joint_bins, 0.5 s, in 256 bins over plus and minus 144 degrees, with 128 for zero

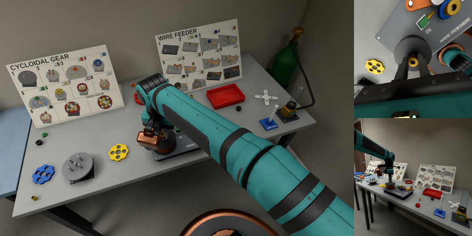R joints -24 -14 116 0 78 -131, 470 178 111, 0 0 -100, -43 -90 0, 24. Camera 16 186 734, 64 -10 -76, -22 -97 -6

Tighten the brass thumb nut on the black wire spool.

128 128 128 128 128 181 1
